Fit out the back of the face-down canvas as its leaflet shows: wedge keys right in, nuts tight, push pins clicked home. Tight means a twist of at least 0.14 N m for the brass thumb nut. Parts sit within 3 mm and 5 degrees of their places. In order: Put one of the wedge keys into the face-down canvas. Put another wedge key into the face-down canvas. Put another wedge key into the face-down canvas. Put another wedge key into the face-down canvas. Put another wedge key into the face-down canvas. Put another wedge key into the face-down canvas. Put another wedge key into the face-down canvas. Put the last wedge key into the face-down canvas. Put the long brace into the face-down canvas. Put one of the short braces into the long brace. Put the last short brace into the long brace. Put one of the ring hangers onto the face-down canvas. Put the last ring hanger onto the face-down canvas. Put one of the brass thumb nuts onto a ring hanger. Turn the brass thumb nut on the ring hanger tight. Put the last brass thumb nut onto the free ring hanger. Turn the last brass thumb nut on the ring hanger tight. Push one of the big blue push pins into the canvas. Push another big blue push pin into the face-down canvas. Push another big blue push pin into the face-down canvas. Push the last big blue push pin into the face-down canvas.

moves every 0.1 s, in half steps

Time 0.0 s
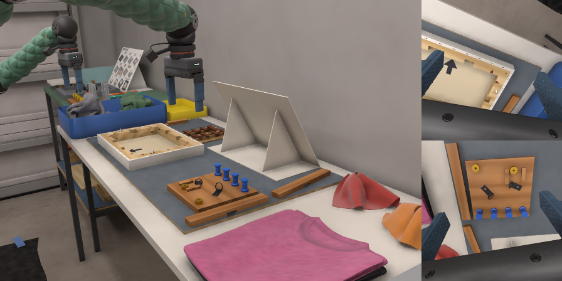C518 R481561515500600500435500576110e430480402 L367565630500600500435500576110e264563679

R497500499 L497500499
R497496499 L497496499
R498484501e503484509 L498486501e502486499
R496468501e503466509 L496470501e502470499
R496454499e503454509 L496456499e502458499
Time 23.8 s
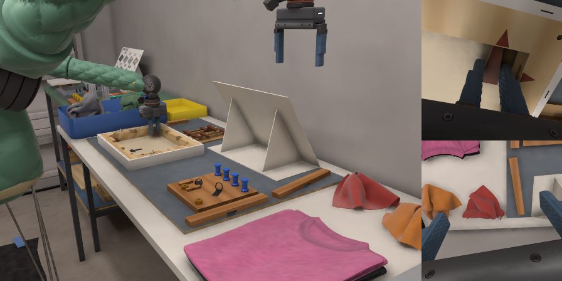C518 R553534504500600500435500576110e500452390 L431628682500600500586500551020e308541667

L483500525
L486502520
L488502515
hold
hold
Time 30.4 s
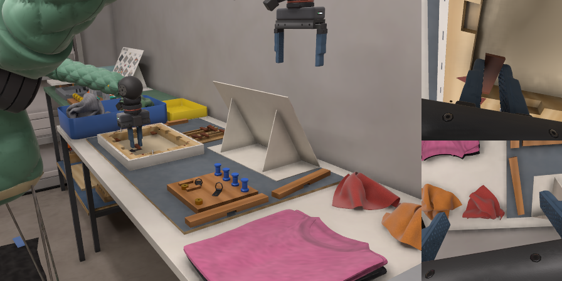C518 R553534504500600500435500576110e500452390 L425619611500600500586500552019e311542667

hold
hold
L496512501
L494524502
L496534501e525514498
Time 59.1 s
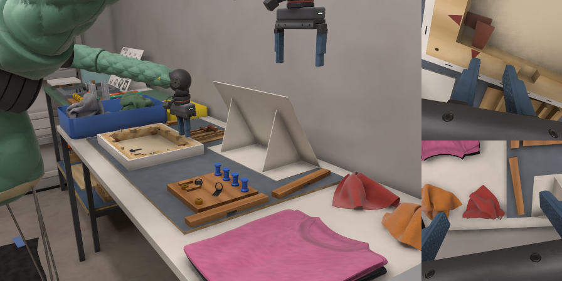C518 R553534503500600500435500576110e500452390 L469616638503600502430501572029e345535665

L511490609509418488500
L514496616513414489500
L513500621514416491500
L517500619514414493500
L524500615517410494500
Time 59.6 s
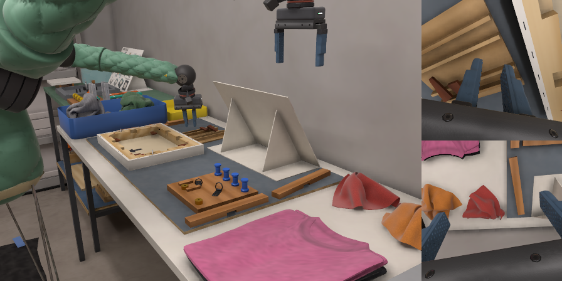C518 R553534503500600500435500576110e500452390 L473615669504598517400504502024e344535665

L542500604518414496500
L558500592516420498500
L574504565516422503500
L581508541517424505500
L566516523514440503500
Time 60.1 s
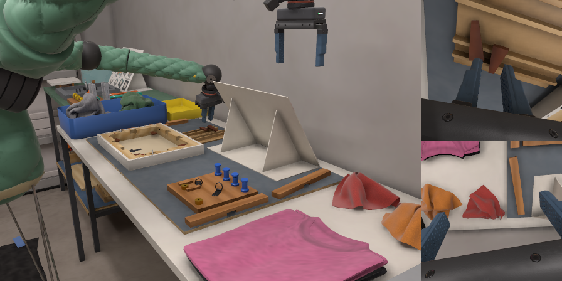C518 R553534504500600500435500576110e500452390 L491617688485595527424507435024e371537657

L542522517510460503500
L515516512505480502500
hold
hold
hold
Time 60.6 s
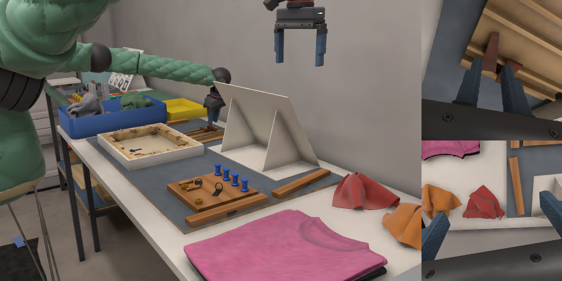C518 R552534503500600500435500576110e500451390 L495619690480594528433508426024e381539652

hold
hold
L504506499
L504506499
hold
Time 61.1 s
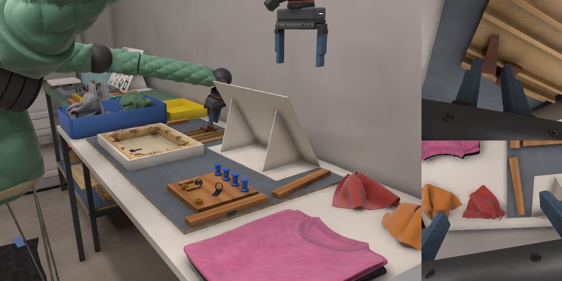C518 R553534503500600500435500576110e500452390 L496620690480594528433508426024e382540651

L496500499
hold
hold
L500512500512496504500
L506526500523494511500
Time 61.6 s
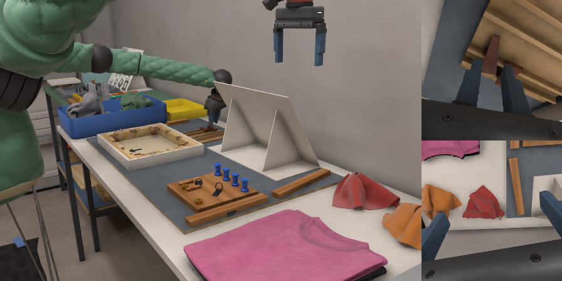C518 R552534503500600500435500576110e500451390 L496621690478592533434511425024e383540651

L506534500518496508500
L499530504
L492524507501500502500
L492512503
hold
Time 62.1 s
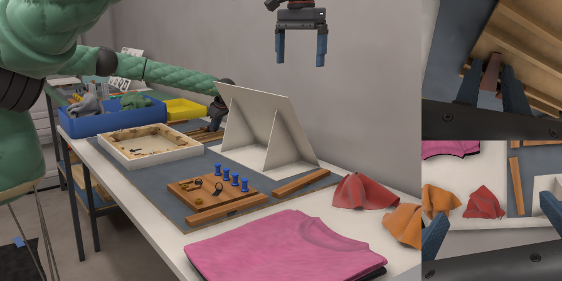C518 R553534503500600500435500576110e500451390 L496627691474589537435512425024e388542648

hold
hold
L498502501
hold
hold
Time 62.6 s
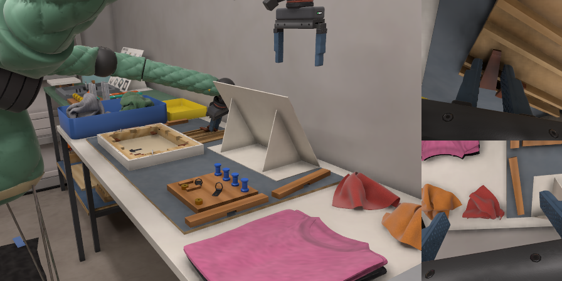C518 R552534504500600500435500576110e500452390 L496627691474589537435512425024e388543647

L491498505
L484492510
L484492510
hold
hold
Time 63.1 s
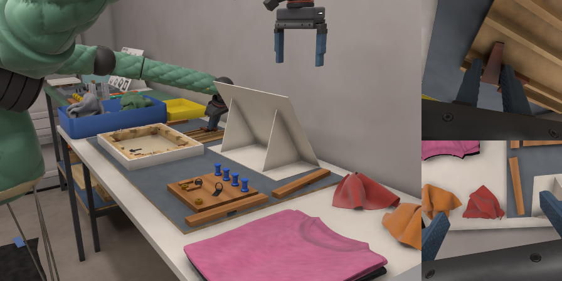C518 R552534503500600500435500576110e500451390 L494626692474589537435513425024e386542649

L498502501500500500476
hold
L497502499
hold
hold
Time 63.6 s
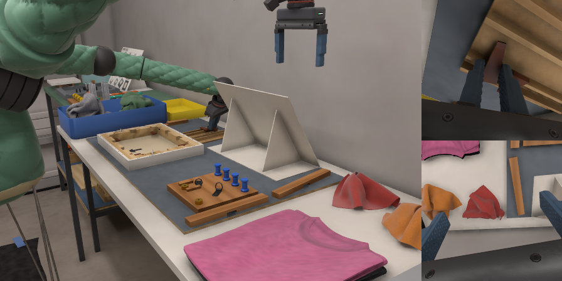C518 R553534504500600500435500576110e500452390 L494626692474589537435512425019e386542649

hold
hold
hold
hold
L494498502
hold
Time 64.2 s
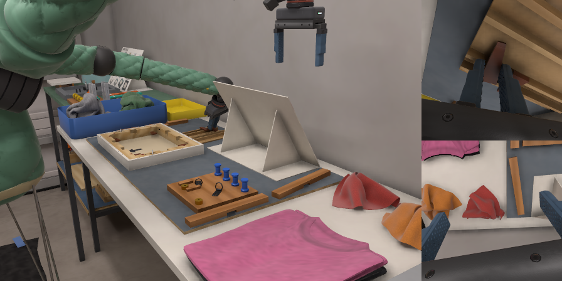C518 R552534504500600500435500576110e500452390 L494626692474589537435512425019e386542649

hold
hold
L496490499
L491478499499496498500
L464466494496484495500
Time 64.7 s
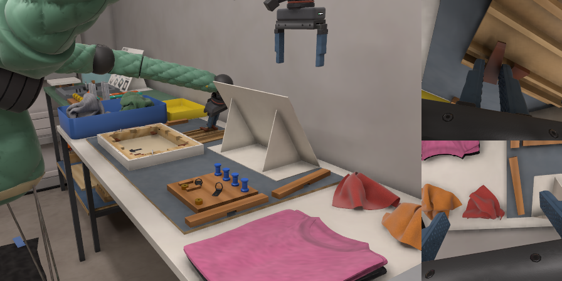C518 R553534503500600500435500576110e500452390 L493622692474589536436513424019e385540650

L433462486491470493500
L405466483487456488500
L390476478484446485500
L379486477483440483500e402510535
L384496478485442482500
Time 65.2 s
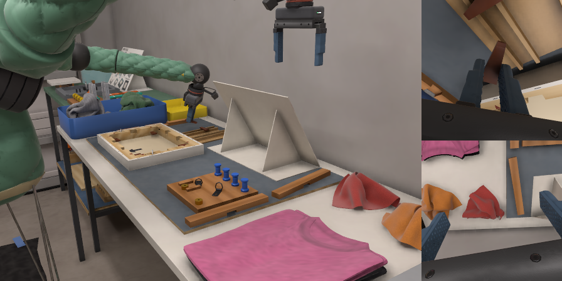C518 R552534504500600500435500576110e500451390 L467615687476596515477509403019e358538662

L386502479489444483500
L388506478491446482500
L388504478493446481500
L384506480494442479500
L390506482498442477500
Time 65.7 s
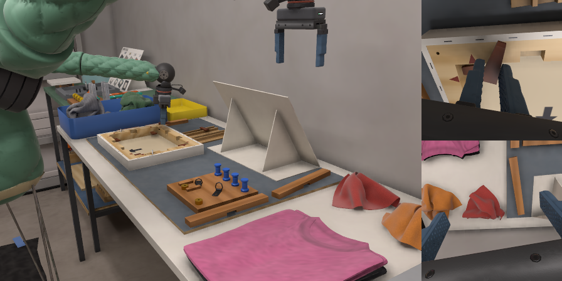C518 R553534503500600500435500576110e500452390 L438616681490600501528503404019e321541667

L397510486499444479500
L419512489501460485500e417498494
L444516492501480491500e456500495
L473510495499492496500
L489506500
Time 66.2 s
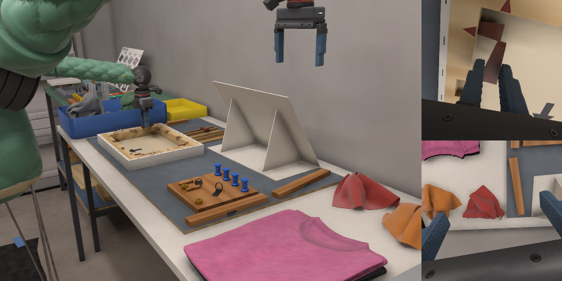C518 R553534503500600500435500576110e501452390 L422618679501600500551499414019e297541665

hold
hold
L487514488506494494500
L479528476510488486500
L480542480507490489500
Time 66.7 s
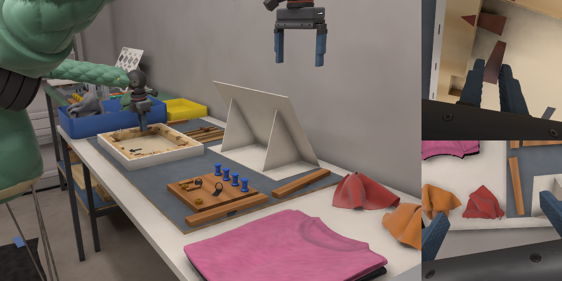C518 R553534504500600500435500576110e501452390 L420621677505600503555500416019e292542664

L488548490
L496542495
L497530499
L498516501
L498506501499500498515
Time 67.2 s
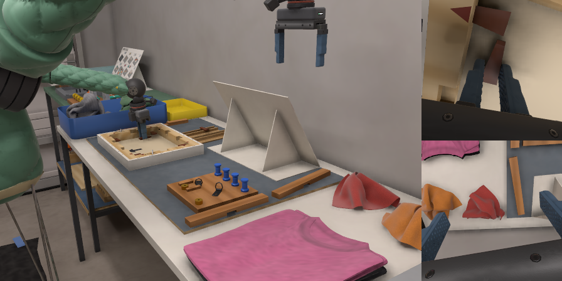C518 R553534503500600500435500576110e501452390 L420630676506600504556500417019e292545664

L496504499499500498513
hold
L498500501
hold
hold
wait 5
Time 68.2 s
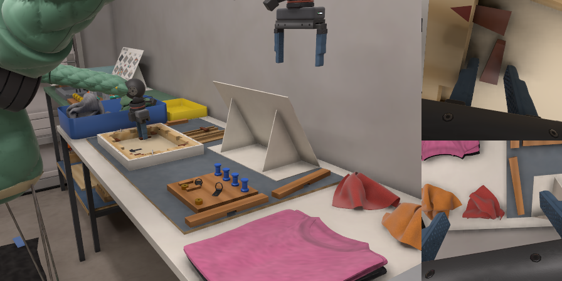C518 R553534504500600500435500576110e501452390 L419630675507600504556499417032e292545664

hold
L500502500
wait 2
L496502499
L496502499500500500496
hold
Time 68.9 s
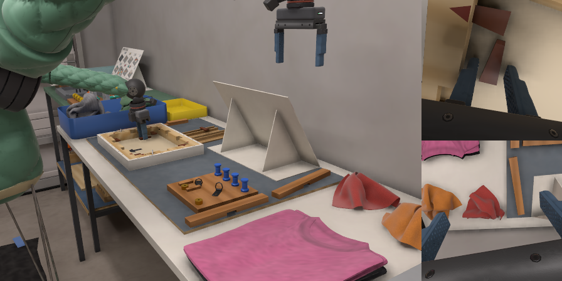C518 R553534504500600500435500576110e501452390 L419630675507600504556500417032e292545664

hold
hold
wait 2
L497502499496506508500
L497504499492510513500
L497504499493508511500
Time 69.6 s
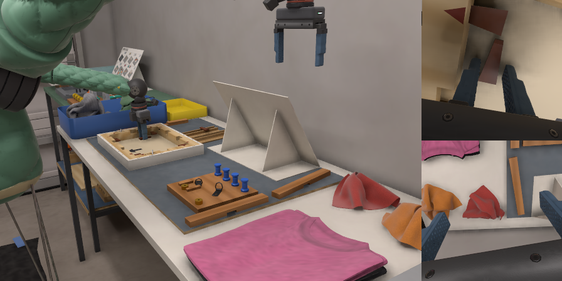C518 R552534503500600500435500576110e501452390 L420630675502600501553500415028e295545664

hold
hold
hold
L496500501500500500472
hold
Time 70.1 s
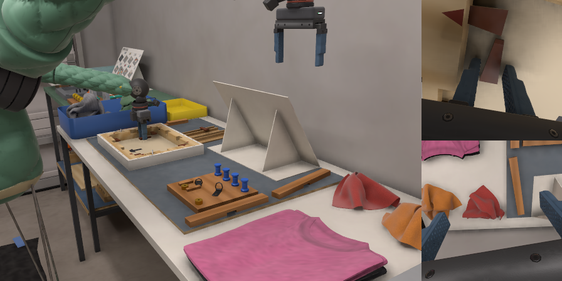C518 R552534503500600500435500576110e501452390 L419630675500600500552500415028e295545665

hold
hold
hold
L497502499
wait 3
L498486501
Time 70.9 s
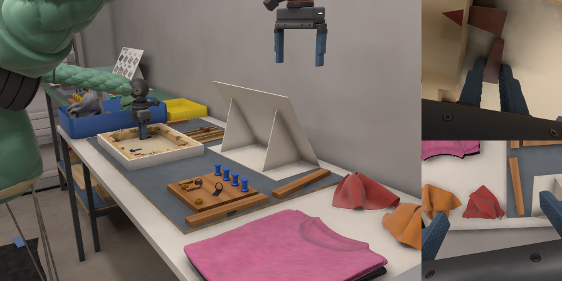C518 R553534504500600500435500576110e501452390 L419630675500600500552500415020e295545665

L498472501500502500500
L498470505
L500482513
L512492521e534494507
L524498525e550500508
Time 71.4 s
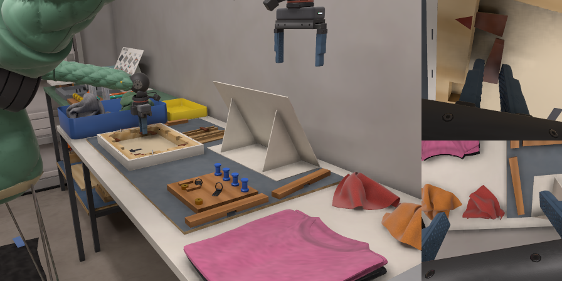C518 R552534503500600500435500576110e501452390 L420625677500600500551500414020e296543665

L527500522
L525502517
L523502517
L525500517
L525500517
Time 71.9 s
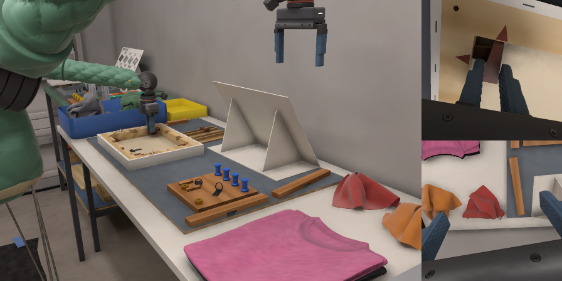C518 R553534504500600500435500576110e501452390 L428625683500600500551500414020e304544666

L520502514
L517502511
L512502509
hold
L499502503
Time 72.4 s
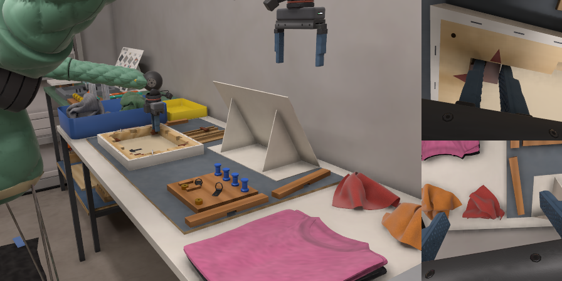C518 R553534504500600500435500576110e501452390 L432625685499600500551500414020e308544666

hold
hold
L498500501502500499515
L498500501502500499506
hold
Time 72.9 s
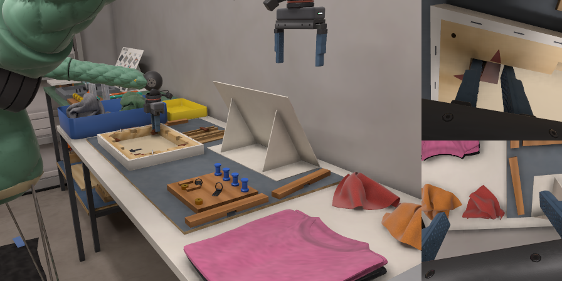C518 R553534504500600500435500576110e501452390 L433625685500600500551500414034e308544666

hold
L498502501
hold
hold
hold
L496484499
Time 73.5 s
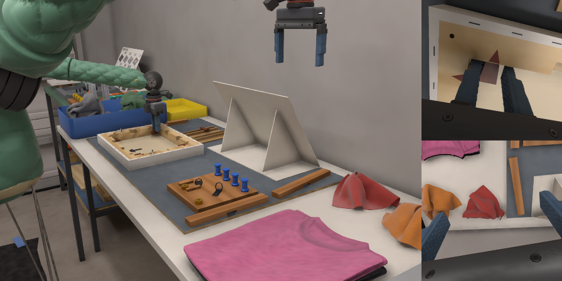C518 R553534504500600500435500576110e501452390 L433625685500600501551501414026e309544666

L503468501500504500507
L531462504500520500500
L563470503499540498500
L580482503500562500500
L585490506500580500500e612500498
